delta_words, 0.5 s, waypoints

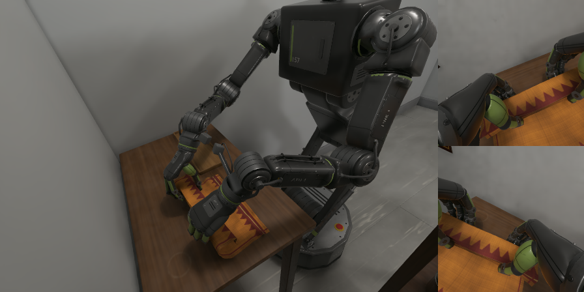R -173 483 416, 13 95 -28, -85 -4 -52, 45, tips 15 1 124, 21 61 126, 4 61 125, -13 60 123, -28 90 109. L -108 482 313, -19 95 24, 85 4 52, 44, tips 15 -3 124, 21 -62 126, 4 -62 126, -13 -61 122, -27 -62 109. Base. Camera 549, -8 60 80, 99 14 0

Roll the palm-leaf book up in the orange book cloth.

R left 27 down 23 near 16 tipaway 1 tipright 2 close 15t501518500i499491497m500498499r501495499l501500500 L left 28 down 23 near 17 tipaway 1 tipright 2 close 14t501479499i500508498m500507498r501504499l500502500
